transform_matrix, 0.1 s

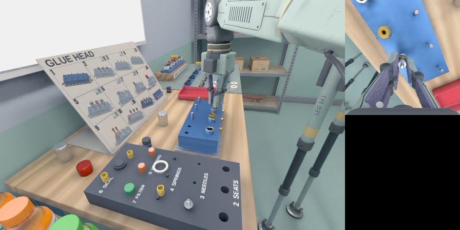R 495 -276 55, 0 0 -100, 26 -96 0, 14. Base. Camera 828 105 277, -37 -80 -48, -89 45 -6
matrix: 0.965 0.264 0.001 0.495 0.264 -0.965 0.001 -0.276 0.001 -0.001 -1.000 0.055; gripper: 0.014
base: 0.000 0.000 0.000

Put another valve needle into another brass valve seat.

matrix: 0.964 0.264 -0.001 0.495 0.264 -0.964 0.002 -0.276 0.000 -0.002 -1.000 0.055; gripper: 0.028
